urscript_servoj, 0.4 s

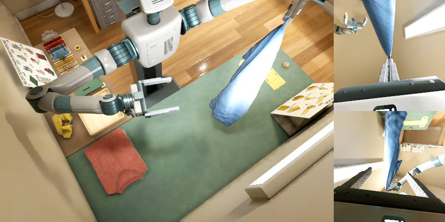R joints 146 77 -121 130 -14 22 -51, 476 -172 598, 36 93 -5, -93 36 0, 128. L joints 138 44 -85 67 -27 62 -26, 577 176 919, 34 -93 -10, 94 35 0, 3. Torso joints 728. Base. Camera 794 -418 1452, -29 20 -94, 55 83 1
servoj([2.5431, 1.3474, -2.1096, 2.2628, -0.2399, 0.3876, -0.8954]) # right
rq_move(0) # right
servoj([2.4093, 0.7753, -1.4788, 1.1719, -0.4637, 1.0770, -0.4558]) # left
rq_move(249) # left
set_torso([0.728])
set_base([0.000, 0.000, 0.0000])

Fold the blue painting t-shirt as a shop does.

servoj([2.5456, 1.3476, -2.1108, 2.2647, -0.2418, 0.3866, -0.8925]) # right
servoj([2.4085, 0.7821, -1.4777, 1.1809, -0.4634, 1.0731, -0.4553]) # left
rq_move(244) # left
set_base([0.000, 0.000, 0.0005])
